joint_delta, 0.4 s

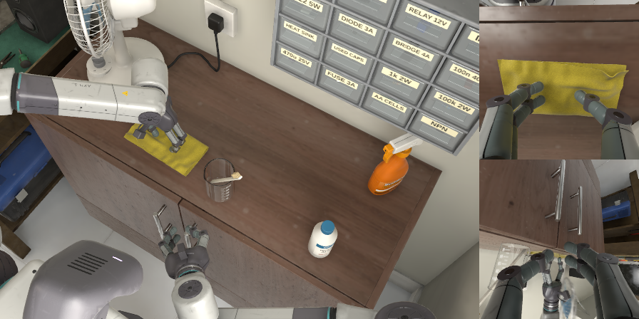R joints 90 25 -123 134 -6 -67 -4, 406 111 826, 57 59 -57, -77 63 -13, 15, tips 0 -17 145, 12 15 146, -12 16 146. L joints 120 56 -118 112 94 -72 -40, 588 291 826, 0 -3 -100, 5 100 -3, 45, tips 0 32 147, 12 -31 147, -12 -29 147. Torso joints 170. Camera 118 -215 1950, 41 25 -88, 53 -85 1

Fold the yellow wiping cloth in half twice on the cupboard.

R500500500500500500500501t500500500i500500500m500501500 L498503500497499500495510t500504499i500496500m500494500
